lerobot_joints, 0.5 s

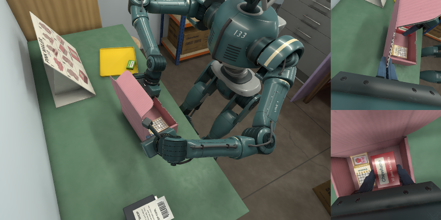R joints 98 22 -110 103 -105 69 -95, 480 -49 94, 30 0 -95, 1 -100 0, 57. L joints 65 34 -47 67 99 -91 -62, 566 162 166, -5 -67 -74, -100 0 7, 3. Torso joints 377. Base. Camera 767 487 823, -38 -49 -79, -84 54 7
{"right_j1.pos": 97.6, "right_j2.pos": 21.7, "right_j3.pos": -110.0, "right_j4.pos": 102.7, "right_j5.pos": -105.1, "right_j6.pos": 69.3, "right_j7.pos": -95.0, "right_grip.pos": 52, "left_j1.pos": 64.8, "left_j2.pos": 33.6, "left_j3.pos": -47.1, "left_j4.pos": 66.7, "left_j5.pos": 98.6, "left_j6.pos": -90.8, "left_j7.pos": -61.5, "left_grip.pos": 2, "t1.pos": 377.0, "forward.pos": 0.0, "left.pos": 0.0, "turn_left.pos": 0.0}

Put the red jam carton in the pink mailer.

{"right_j1.pos": 89.8, "right_j2.pos": 17.6, "right_j3.pos": -113.2, "right_j4.pos": 93.4, "right_j5.pos": -111.0, "right_j6.pos": 63.4, "right_j7.pos": -96.0, "right_grip.pos": 48, "left_j1.pos": 64.8, "left_j2.pos": 33.6, "left_j3.pos": -47.1, "left_j4.pos": 66.7, "left_j5.pos": 98.7, "left_j6.pos": -90.8, "left_j7.pos": -61.5, "left_grip.pos": 3, "t1.pos": 377.1, "forward.pos": 0.0, "left.pos": 0.0, "turn_left.pos": 0.0}
